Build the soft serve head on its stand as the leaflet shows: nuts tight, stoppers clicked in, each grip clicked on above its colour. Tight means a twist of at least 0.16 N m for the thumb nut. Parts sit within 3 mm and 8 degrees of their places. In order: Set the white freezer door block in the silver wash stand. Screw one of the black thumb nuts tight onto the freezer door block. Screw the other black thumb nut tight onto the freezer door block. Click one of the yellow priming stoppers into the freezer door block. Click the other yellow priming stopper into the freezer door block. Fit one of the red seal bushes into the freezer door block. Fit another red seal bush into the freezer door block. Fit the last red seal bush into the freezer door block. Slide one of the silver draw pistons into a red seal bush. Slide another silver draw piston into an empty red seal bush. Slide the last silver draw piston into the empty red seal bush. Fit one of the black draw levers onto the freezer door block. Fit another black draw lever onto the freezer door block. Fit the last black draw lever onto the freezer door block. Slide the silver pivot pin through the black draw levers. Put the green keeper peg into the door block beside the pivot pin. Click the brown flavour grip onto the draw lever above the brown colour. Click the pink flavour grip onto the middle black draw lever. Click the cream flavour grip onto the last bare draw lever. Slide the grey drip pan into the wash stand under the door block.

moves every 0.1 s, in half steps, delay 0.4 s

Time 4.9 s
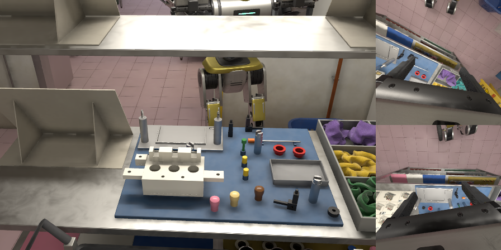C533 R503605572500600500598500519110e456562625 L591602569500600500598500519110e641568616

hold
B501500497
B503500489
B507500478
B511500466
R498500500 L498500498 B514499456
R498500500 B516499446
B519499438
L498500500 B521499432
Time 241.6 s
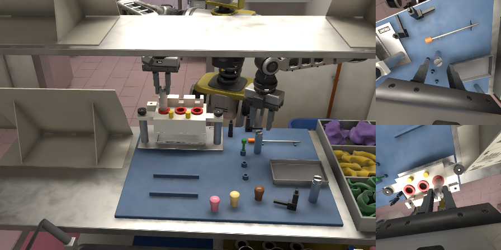C533 R479636515500600499401500515023e437578573 L557657496500600500583500444044e626599516

hold
hold
R500506500
R498512500
R498518500
R498520500
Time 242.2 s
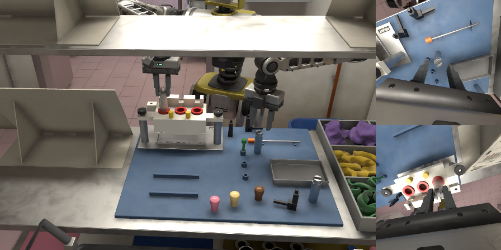C533 R480637515500600499401500515023e437579573 L557657496500600500583500444044e626599516

R498522500
R500522500
R500522500
R500522500
R500520500
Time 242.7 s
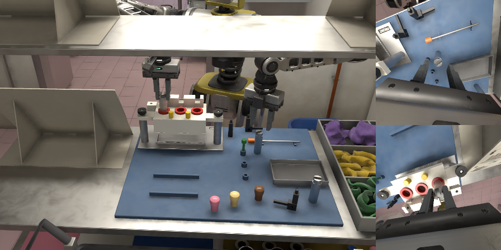C533 R479641515500600499401500515023e436580573 L557657496500600500583500444044e626599516

R500520500
R500518500
R500516500
R500508500
hold
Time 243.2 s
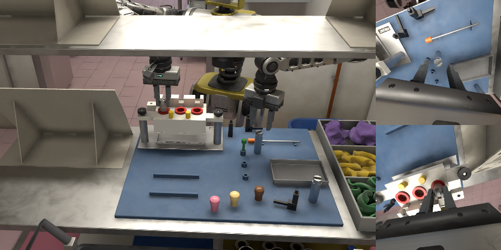C533 R479647515500600499401500515023e435583572 L557657496500600500583500444044e626599516

hold
R500500500500500500515
R500500500500500500513
hold
hold
hold
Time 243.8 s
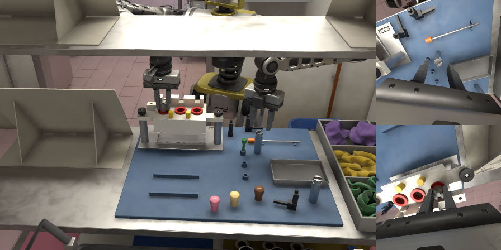C533 R479650515500600500401500515023e435584571 L557657496500600500583500444044e626599516

hold
R500492500
R500482500
R500468498e506480504
R498458498
R486456502
R468458505
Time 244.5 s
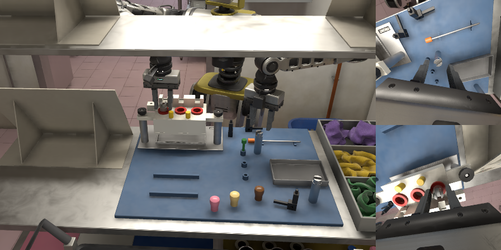C533 R479649515500600500401500515036e435583571 L557657496500600500583500444044e626599516

R450468508500498500500
R438478510500496500500
R424484508502494500500
R414482505502494500500
R412482507500496500500
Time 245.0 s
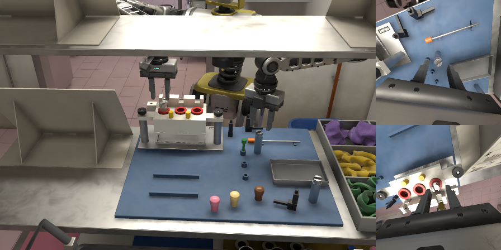C533 R476639515500600499401500515036e435579574 L557657496500600500583500444044e626599516

R418482511500496502500
R430484510500496502500
R444486508500496500500
R460490505
R476496503500498500500
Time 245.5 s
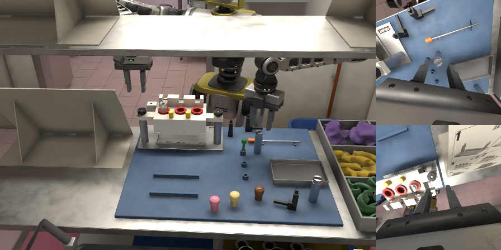C533 R453633517500600500401501510036e425581585 L557657496500600500583500444044e626599516

R488498502
hold
hold
hold
L500506500
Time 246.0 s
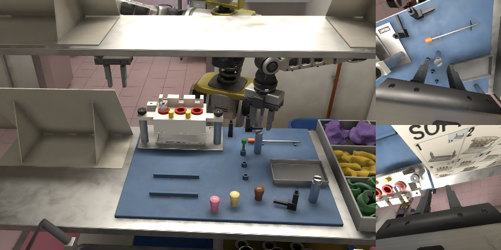C533 R442631519500600500400500507036e422582589 L557657496500600500583500444044e626599516

L500514500
L498522500
L498528500
L498532498
L498530496
L498524496
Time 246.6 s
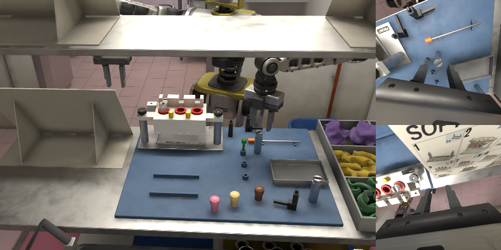C533 R442631519500600500400500507036e423582589 L557658496500600500583500444044e626599516

L496516498
L498510500
hold
hold
hold
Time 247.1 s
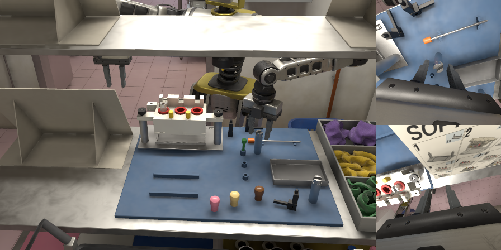C533 R442631519500600500400500507036e423582589 L556666495500600500583500444044e625602515

L500498500500500500460
L500498500500500500460
L500500500500500500473
hold
hold
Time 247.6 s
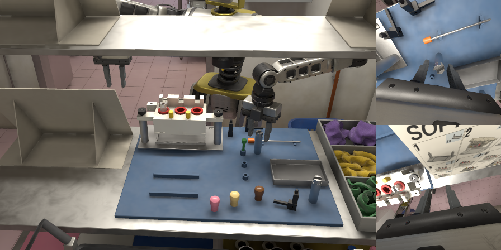C533 R442631519500600500400500507036e423582589 L556667495500600500583500444042e625602515

hold
L500492500e502490502
Re504492500 L500480502
L498464502
L500454500
L498446500500498500500
L496442502500496500500
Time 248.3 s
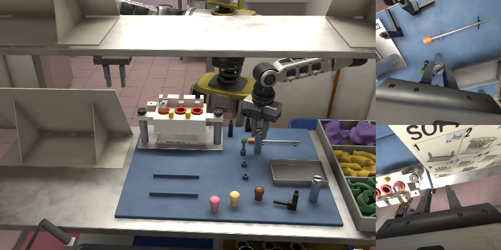C533 R442631519500600500400500507036e423582589 L556665495500600500583500444023e625601515

L488438504500490500500
L482438505500484500500
L476434509500478500500
L474430513500474500500e474462495
L468432515500470500500e468458495
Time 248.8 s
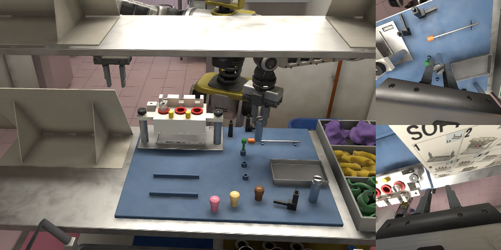C533 R442631519500600500400500507036e423581589 L555651496500600500585500447023e625596515

L462438515500468500500e462460493
L454448515500468500500
L445460516500468500500
L437476518500468500500
L431488520500468500500
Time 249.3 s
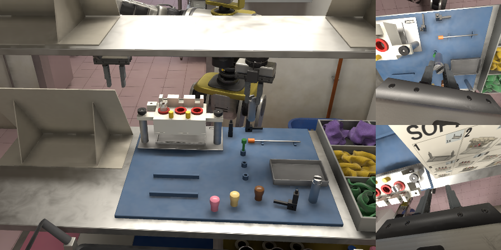C533 R442631519500600500400500507036e423581589 L548635498500600500594500467023e619589514

L425496520500468500500
L421500519500466502500e428476494
L419502519500466502500e426476498
L421500521500466500500e426480500
L421502521500466500500e424486502
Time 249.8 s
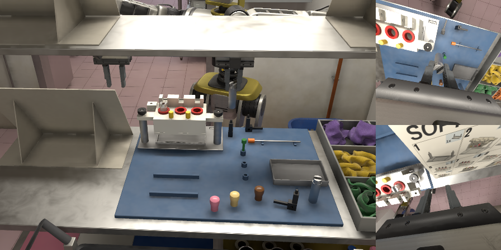C533 R442631519500600500400500507036e423581589 L530627504500600500600500499023e601580511

L423504520500466502500e426488506
L423502520500466502500
L427500520500468500500
L439502518500474500500
L452504514500480502500
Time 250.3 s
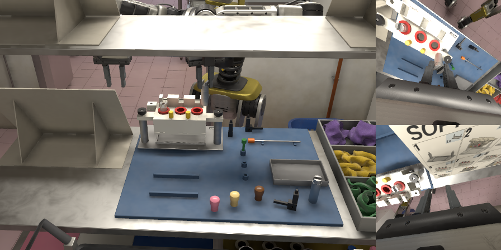C533 R442631519500600500400500507036e423581589 L509628509500600500595500530023e581575511

L470516509500486502500
L484526505500492500500
L494528502
L498520500
L500510498
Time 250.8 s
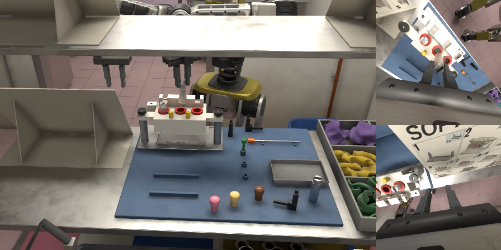C533 R442631519500600500400500507036e423581589 L495628513500600500587500550023e568574513

hold
hold
hold
L500502502
L498508502
